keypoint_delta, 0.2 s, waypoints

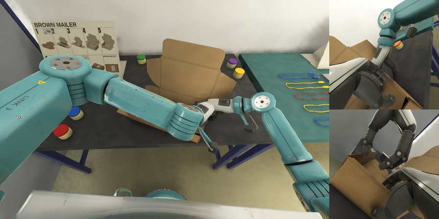R 172 496 326, -32 94 13, -87 -34 35, 61, tips 15 15 124, 21 91 125, 5 91 125. L 140 436 256, 11 99 13, -59 17 -79, 36, tips 15 -21 124, 21 -72 125, 4 -72 125. Base. Head 4 54. Camera 1368, 0 81 59, 100 0 0

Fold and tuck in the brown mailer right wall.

R492499506521498491525516490t500502500i500499500m500499500 L500500500497501497502499504t500500500i500499500m500499500 B500500500
